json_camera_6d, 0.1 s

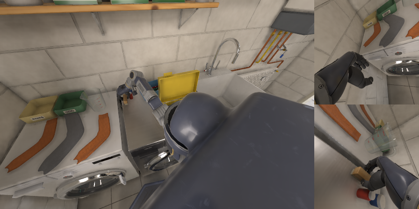R -250 -49 814, -6 47 88, -97 17 -16, 23, tips 15 28 124, 24 65 126, 6 66 125, -10 40 61, -21 40 55. L -512 393 300, -7 63 77, 71 58 -41, 36, tips 15 -21 124, 21 -72 125, 4 -72 125, -12 -73 122, -28 -75 109. Base. Head -56 47. Camera 603, 0 -68 -73
{"right": {"position": [-0.250, -0.049, 0.814], "rotation": [0.220, 0.865, -0.451, -0.974, 0.165, -0.158], "gripper": 0.023, "thumb": [0.015, 0.028, 0.124], "index": [0.024, 0.065, 0.126], "middle": [0.006, 0.066, 0.125], "ring": [-0.010, 0.040, 0.061], "little": [-0.021, 0.040, 0.055]}, "left": {"position": [-0.512, 0.393, 0.300], "rotation": [0.705, -0.515, 0.487, 0.705, 0.577, -0.412], "gripper": 0.036, "thumb": [0.015, -0.021, 0.124], "index": [0.021, -0.072, 0.125], "middle": [0.004, -0.072, 0.125], "ring": [-0.012, -0.073, 0.122], "little": [-0.028, -0.075, 0.109]}, "base": [0.000, 0.000, 0.000], "head": [-0.969, 0.816]}

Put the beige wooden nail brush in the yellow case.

{"right": {"position": [-0.249, -0.050, 0.812], "rotation": [0.220, 0.865, -0.451, -0.974, 0.166, -0.158], "gripper": 0.008, "thumb": [0.017, 0.046, 0.119], "index": [0.023, 0.055, 0.123], "middle": [0.005, 0.056, 0.122], "ring": [-0.010, 0.041, 0.058], "little": [-0.021, 0.041, 0.053]}, "left": {"position": [-0.512, 0.393, 0.300], "rotation": [0.705, -0.515, 0.487, 0.705, 0.577, -0.411], "gripper": 0.036, "thumb": [0.015, -0.021, 0.124], "index": [0.021, -0.072, 0.125], "middle": [0.004, -0.072, 0.125], "ring": [-0.012, -0.072, 0.122], "little": [-0.028, -0.074, 0.110]}, "base": [0.000, 0.000, 0.000], "head": [-0.968, 0.816]}
